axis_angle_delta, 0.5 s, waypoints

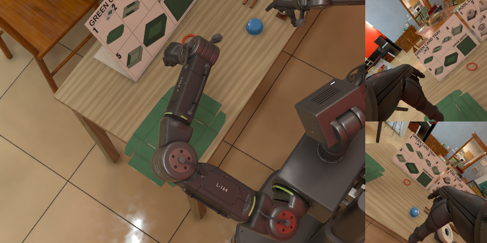R 398 -345 268, 0 1 -100, 100 0 0, 61, tips 13 -11 103, 13 89 104, 5 37 63, -9 34 56, -18 33 51. L 545 -23 327, 0 0 -100, -100 0 0, 60, tips 13 11 103, 13 -88 104, 5 -37 63, -9 -34 56, -18 -33 50. Base. Camera 35 487 1709, 27 -25 -93, -81 -59 -8

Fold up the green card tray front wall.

right position: 2.7 3.4 -8.0; rotation: 0.90 0.22 -0.38 10.6; thumb: 0.0 0.0 0.0; index: 0.0 0.0 0.0; middle: 0.0 0.0 0.0; ring: 0.0 0.0 0.0; little: 0.0 0.0 0.0
left position: 0.0 0.0 0.0; rotation: -0.72 -0.69 -0.02 0.1; gripper: 6.0; thumb: 0.0 0.0 0.0; index: 0.0 -0.1 0.0; middle: 0.0 0.0 0.0; ring: 0.0 0.0 0.0; little: 0.0 0.0 0.0
